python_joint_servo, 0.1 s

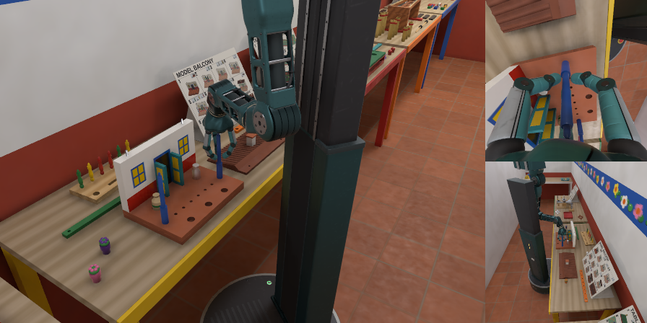R joints 80 -21 112 -12 -54 -161, 103 -236 123, 0 2 -100, 9 100 2, 20, tips 0 -18 152, 16 9 152, -16 9 152. Torso joints 842. Base. Camera 424 821 774, -30 -79 -53, -94 35 0
arm.servo_j([1.397, -0.368, 1.955, -0.209, -0.935, -2.809])
arm.gripper.move(0.020)
arm.move_thumb(0.000, -0.018, 0.152)
arm.move_index(0.016, 0.009, 0.152)
arm.move_middle(-0.016, 0.009, 0.152)
torso.move(0.842)
base.move(0.000, 0.000, 0.000)

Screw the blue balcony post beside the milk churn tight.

arm.servo_j([1.397, -0.368, 1.956, -0.211, -0.936, -2.804])
arm.gripper.move(0.018)
arm.move_thumb(0.000, -0.016, 0.152)
arm.move_index(0.014, 0.008, 0.152)
arm.move_middle(-0.014, 0.008, 0.152)
